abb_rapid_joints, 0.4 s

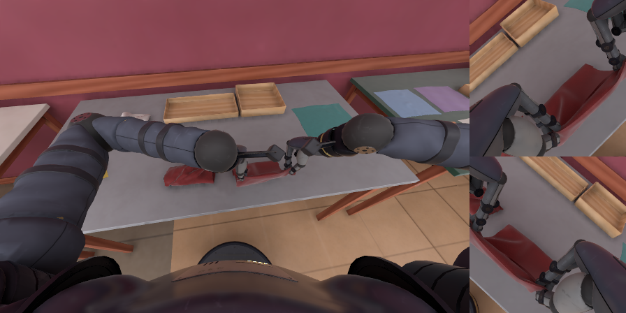R joints 103 69 -106 140 71 -60 59, 376 -170 171, -20 9 -98, 92 37 -15, 0, tips 15 35 125, 24 48 125, 7 49 126, -10 43 56, -22 42 51. L joints 78 21 -82 133 54 -99 103, 356 -22 167, -16 -14 -98, -98 11 15, 0, tips 15 -36 125, 24 -48 125, 7 -49 126, -10 -43 56, -22 -42 51. Torso joints 683. Base. Head 0 54. Camera 123 0 584, 58 0 -81, 0 -100 0
T_ROB_R: MoveAbsJ [102.6,68.8,-105.8,140.4,71.2,-60.1,58.7], vmax, fine, tool0;
T_ROB_R: g_MoveTo 0.0;
T_ROB_R: Set_thumb [14.9,35.0,125.0];
T_ROB_R: Set_index [23.6,48.4,125.1];
T_ROB_R: Set_middle [7.4,48.8,126.1];
T_ROB_R: Set_ring [-9.9,42.7,55.9];
T_ROB_R: Set_little [-21.8,41.6,50.7];
T_ROB_L: MoveAbsJ [77.6,20.7,-82.4,133.4,53.5,-99.0,103.3], vmax, fine, tool0;
T_ROB_L: g_MoveTo 0.0;
T_ROB_L: Set_thumb [15.5,-35.5,125.0];
T_ROB_L: Set_index [24.2,-48.4,125.1];
T_ROB_L: Set_middle [7.3,-49.4,125.7];
T_ROB_L: Set_ring [-10.1,-42.7,55.8];
T_ROB_L: Set_little [-21.8,-41.5,50.9];
Set_torso [683.1];
Set_base [0.0,0.0,0.0];
Set_head [0.0,54.4];

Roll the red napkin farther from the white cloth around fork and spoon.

T_ROB_R: MoveAbsJ [95.2,69.5,-109.0,141.7,59.1,-56.7,62.5], vmax, fine, tool0;
T_ROB_R: Set_thumb [15.9,49.1,120.4];
T_ROB_R: Set_index [22.5,44.0,123.2];
T_ROB_R: Set_middle [5.9,41.8,122.6];
T_ROB_R: Set_ring [-10.0,43.0,55.8];
T_ROB_R: Set_little [-21.3,41.1,51.3];
T_ROB_L: MoveAbsJ [72.9,20.7,-88.4,133.9,45.0,-97.3,104.9], vmax, fine, tool0;
T_ROB_L: g_MoveTo 0.5;
T_ROB_L: Set_thumb [16.3,-49.7,120.3];
T_ROB_L: Set_index [22.3,-43.1,123.3];
T_ROB_L: Set_middle [6.0,-42.8,122.4];
T_ROB_L: Set_ring [-10.2,-42.8,55.5];
T_ROB_L: Set_little [-21.1,-40.6,51.7];
